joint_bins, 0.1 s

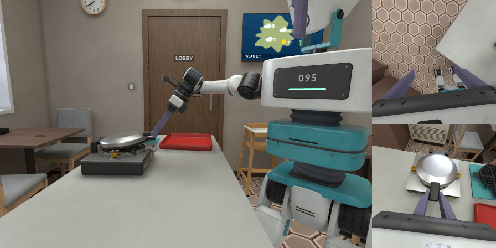R joints 127 93 -120 138 -120 95 -94, 385 -449 131, 41 -38 -83, -68 -73 0, 32. L joints 130 22 -95 62 -60 115 -134, 476 156 387, 0 0 -100, 0 -100 0, 128. Torso joints 334. Base. Camera 829 217 290, -67 -73 -15, -74 67 1

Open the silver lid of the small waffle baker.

130 127 132 125 132 130 125 58 128 128 128 128 128 128 128 255 128 128 128 128
